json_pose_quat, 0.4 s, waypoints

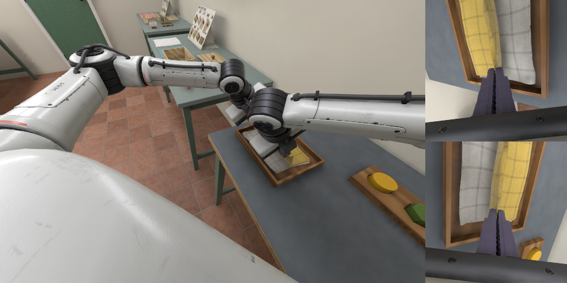R 487 -36 68, 45 -34 -83, 66 -50 56, 2. L 570 72 68, 44 -34 -83, -66 50 -56, 2. Base. Camera 138 37 443, 56 31 -76, 48 -88 0
{"right": {"position": [0.487, -0.036, 0.068], "rotation": [0.264, 0.857, 0.423, 0.131], "gripper": 0.002}, "left": {"position": [0.570, 0.072, 0.068], "rotation": [0.129, -0.424, 0.857, -0.263], "gripper": 0.002}, "base": [0.000, 0.000, 0.000]}

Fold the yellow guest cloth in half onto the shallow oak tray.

{"right": {"position": [0.475, -0.026, 0.048], "rotation": [0.269, 0.855, 0.424, 0.131], "gripper": 0.000}, "left": {"position": [0.557, 0.081, 0.048], "rotation": [0.129, -0.425, 0.855, -0.267], "gripper": 0.000}}
